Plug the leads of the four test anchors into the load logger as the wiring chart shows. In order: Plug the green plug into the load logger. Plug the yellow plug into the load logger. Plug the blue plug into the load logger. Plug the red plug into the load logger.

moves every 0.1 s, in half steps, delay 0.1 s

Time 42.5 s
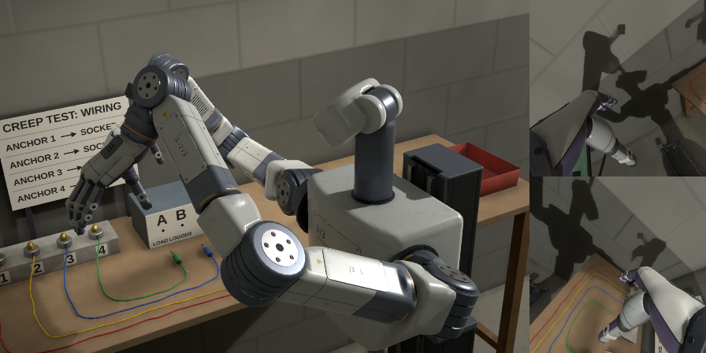C526 R420660604500600500412500453096t515488623i521606624m504606625r487607622l472604602e469674659 L431634503500600500589500546096t515512623i521394624m504394625r487393622l472396602e494632460

hold
B499500498
B495500491
B490500482
B484500473
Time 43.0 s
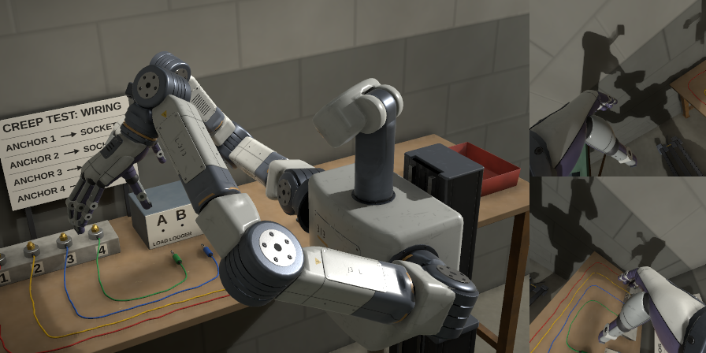C526 R422660606500600500411500455096t515488623i521606624m504606625r487607622l472604602e471674661 L431634506500600500590500544096t515512623i521394624m504394625r487393622l472396602e494632461

B479500465
B474499456
B469497448
B465496442
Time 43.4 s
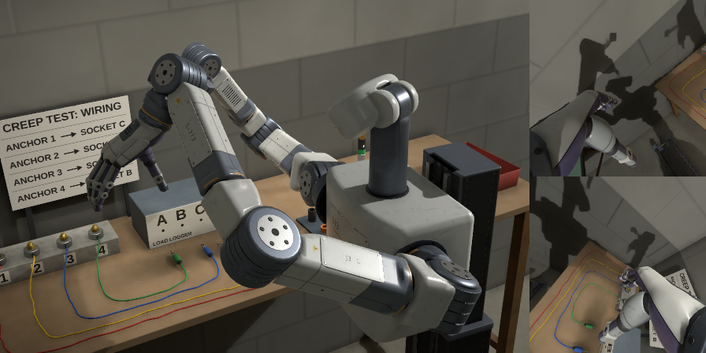C526 R438660625500600500406500465096t515488623i521606624m504606625r487607622l472604602e491674672 L436634525500600500594500534096t515512623i521394624m504394625r487393622l472396602e493632472

B461495436
B457492431
B453488425
B451485422
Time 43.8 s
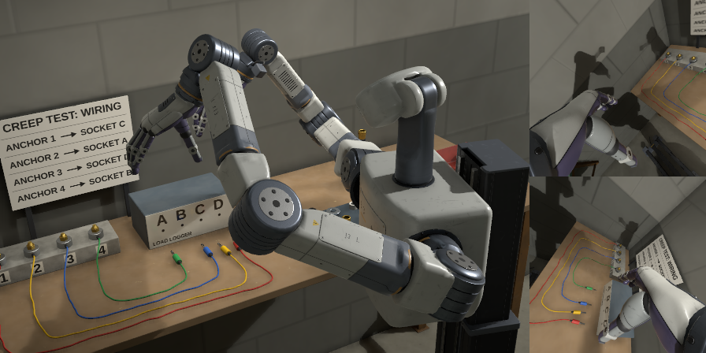C526 R471660656500600500401500484096t515488623i521606624m504606625r487607622l472604602e530674691 L449634558500600500599500515096t515512623i521394624m504394625r487393622l472396602e495632493

B451482420
B450478418
B451475416
B453472417
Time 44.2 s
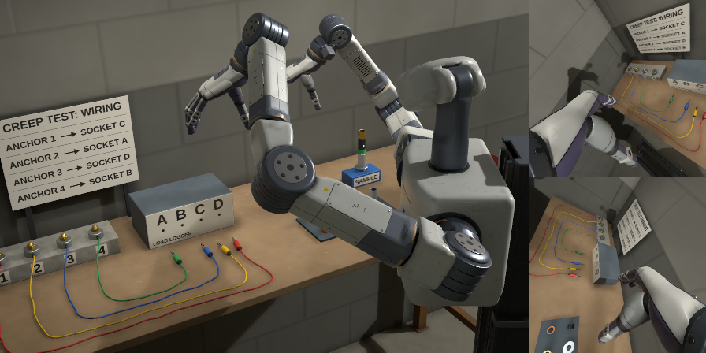C526 R519660691500600500400500508096t515488623i521606624m504606625r487607622l472604602e583675709 L474634600500600500600500491096t515512623i521394624m504394625r487393622l472396602e502632526

B455469417
B459468420
B463468424
B468468428
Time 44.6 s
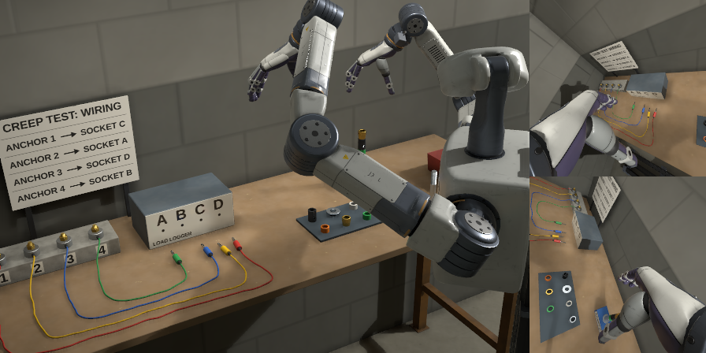C526 R572660718499600500405499532096t515488623i521606624m504606625r487607622l472604602e639675719 L506634641500600500594500467096t515512623i521394624m504394625r487393622l472396602e516632561

B472469433
B477471439
B481473445
B484477452
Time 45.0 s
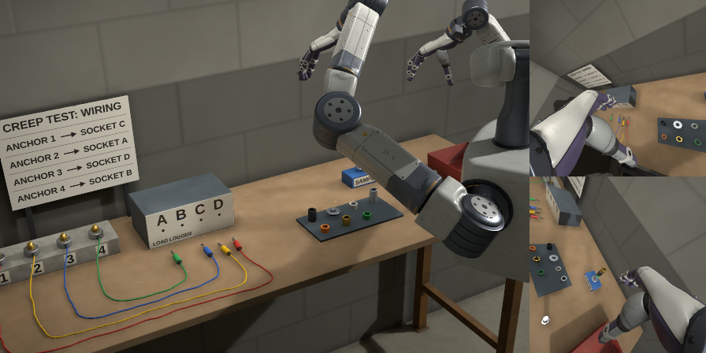C526 R615660732499600500413499550096t515488623i521606624m504606625r487607622l472604602e683675720 L536634670500600500586500449096t515512623i521394624m504394625r487393622l472396602e530632590

B488481460
B491484468
B494488477
B497493487
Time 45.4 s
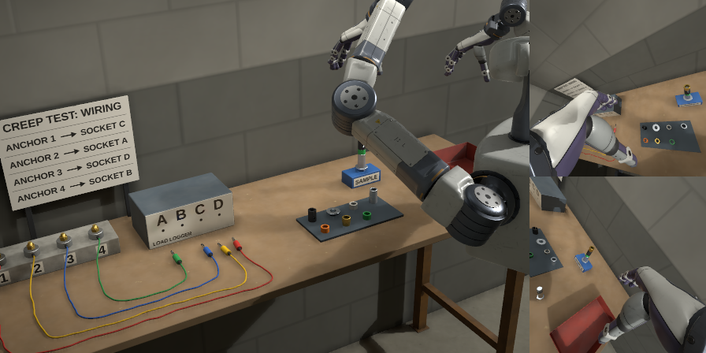C526 R640660738499600500419499559096t515488623i521606624m504606625r487607622l472604602e709674718 L554634685500600500580500440096t515512623i521394624m504394625r487393622l472396602e541632608

B499497495
hold
hold
hold
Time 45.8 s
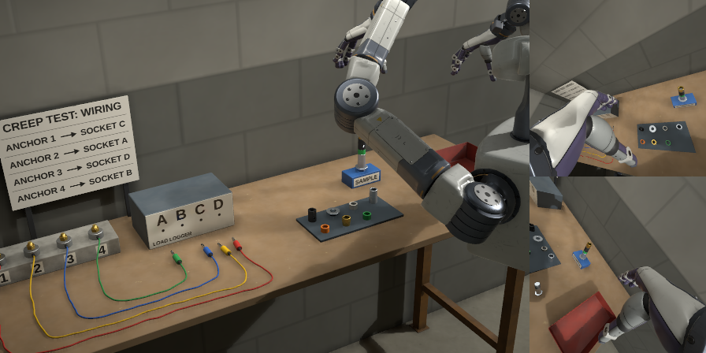C526 R642660739500600500420500561096t515488623i521606624m504606625r487607622l472604602e714674717 L556634687500600500579500439096t515512623i521394624m504394625r487393622l472396602e543632611

hold
hold
hold
hold
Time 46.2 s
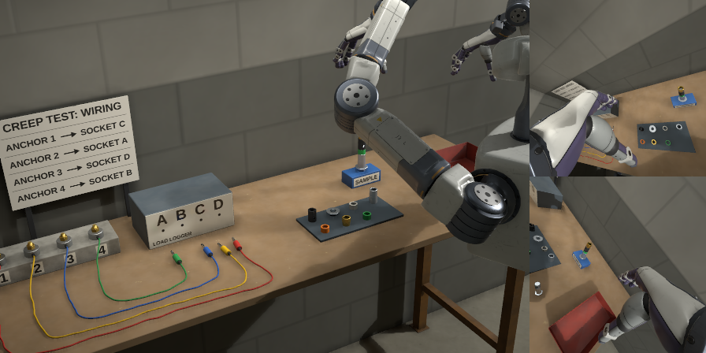C526 R643660739500600500420500561096t515488623i521606624m504606625r487607622l472604602e714674717 L556634687500600500579500439096t515512623i521394624m504394625r487393622l472396602e543632611

hold
Lm500502500
Li498500500m500519499r500511501l500502501
Li496500500m500544485r500542494l502524507
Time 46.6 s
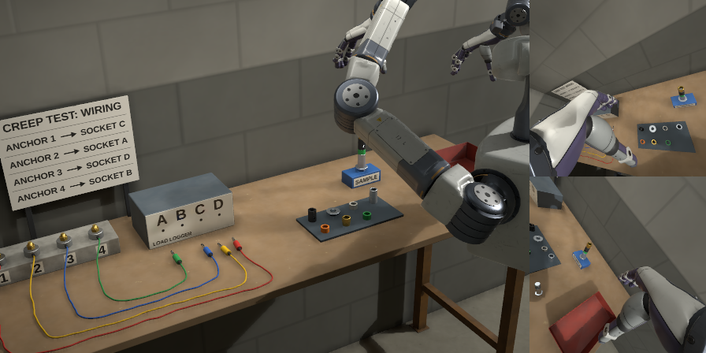C526 R643660739500600500420500561096t515488623i521606624m504606625r487607622l472604602e714674717 L556634687500600500579500439096t515512623i521394624m504396625r487394622l472396602e543632611

Li495500500m502555462r502563467l506554496
Lm502540457r503550448l507560468
Li498500500m502517470l505538455
Ll501511465
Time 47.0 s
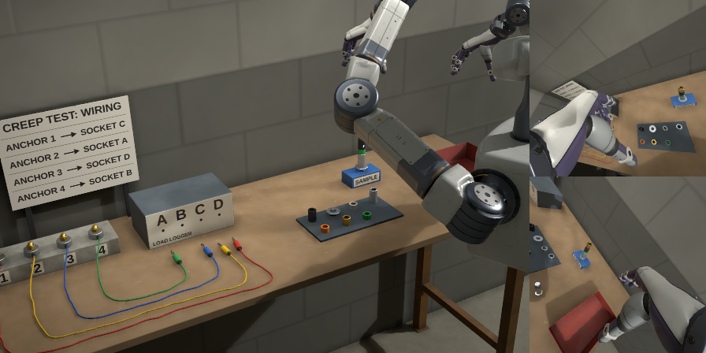C526 R643660739500600500420500561096t515488623i521606624m504606625r487607622l472604602e714674717 L556634687500600500579500439072t515512623i516396624m506455585r490460580l478459586e543632611

Lm500501494l500500486
Lt500499500i500501500m500500495r500499495l500499494
L496504500t500488501i500511501
L488508496500498500500t500485501i500513501e489502487
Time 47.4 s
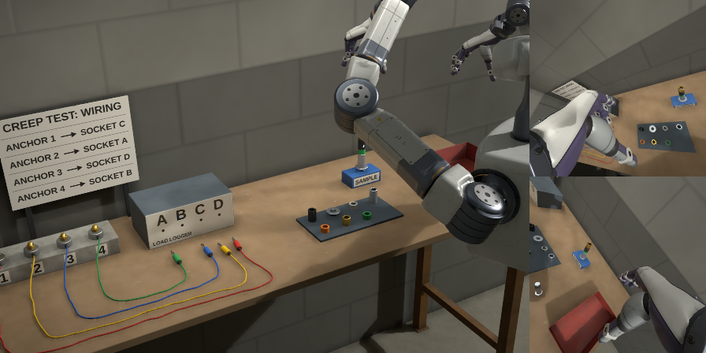C526 R643660739500600500420500561096t515488623i521606624m504606625r487607622l472604602e714674717 L556634687500600500579500439069t515511623i515396624m506457575r490460568l478462561e543632611

L474518489503496499500t500485501i500515501e474498471
L461530480504492500500t500487500i500514500e462498456
L442544473507488499500t500486500i500513500e452500440
L427554467507484499500t500487500i500512500e447498423
